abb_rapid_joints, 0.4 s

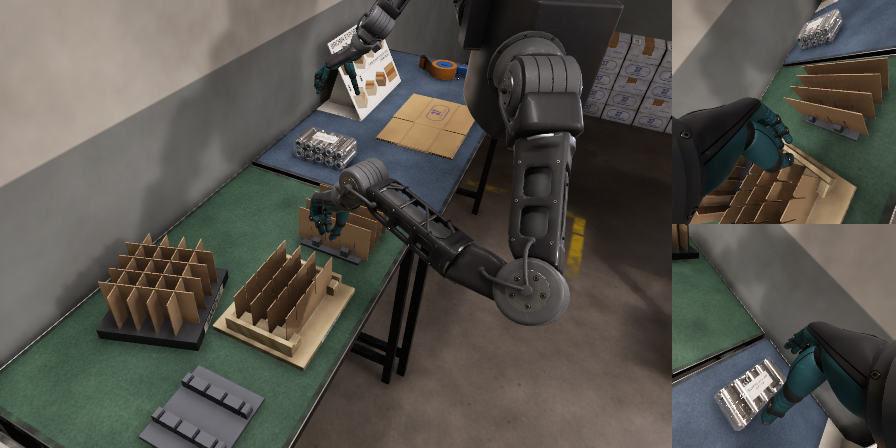R joints 1 118 -38 138 26 -28 89, 374 -390 1047, 0 0 -100, 100 0 0, 96, tips 15 -12 123, 21 106 124, 4 106 125, -13 107 122. L joints -3 51 -27 132 41 -60 -10, 374 167 961, 9 8 -99, -57 82 1, 14, tips 15 -32 124, 24 -61 125, 6 -61 125, -10 -40 66. Torso joints 481. Camera 353 1003 1678, 0 -77 -64, -100 -3 3
T_ROB_R: MoveAbsJ [0.9,118.5,-37.6,138.3,26.1,-27.7,89.1], vmax, fine, tool0;
T_ROB_R: g_MoveTo 96.0;
T_ROB_R: Set_thumb [14.9,-11.9,123.1];
T_ROB_R: Set_index [21.1,105.6,124.2];
T_ROB_R: Set_middle [3.9,106.2,125.3];
T_ROB_R: Set_ring [-12.6,106.7,121.6];
T_ROB_L: MoveAbsJ [-2.7,51.1,-27.5,131.8,41.0,-60.2,-9.5], vmax, fine, tool0;
T_ROB_L: g_MoveTo 13.9;
T_ROB_L: Set_thumb [14.8,-32.2,123.8];
T_ROB_L: Set_index [23.9,-61.2,125.3];
T_ROB_L: Set_middle [6.3,-61.0,125.2];
T_ROB_L: Set_ring [-9.9,-39.8,65.6];
Set_torso [480.6];

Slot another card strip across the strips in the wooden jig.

T_ROB_R: MoveAbsJ [0.9,118.5,-37.6,138.2,26.1,-27.5,89.2], vmax, fine, tool0;
T_ROB_L: MoveAbsJ [9.0,44.0,-38.7,128.2,48.9,-67.3,-22.4], vmax, fine, tool0;
T_ROB_L: g_MoveTo 14.0;
T_ROB_L: Set_thumb [14.9,-32.2,123.8];
T_ROB_L: Set_index [23.9,-61.3,125.3];
T_ROB_L: Set_middle [6.3,-61.1,125.1];
T_ROB_L: Set_ring [-9.8,-39.8,65.7];
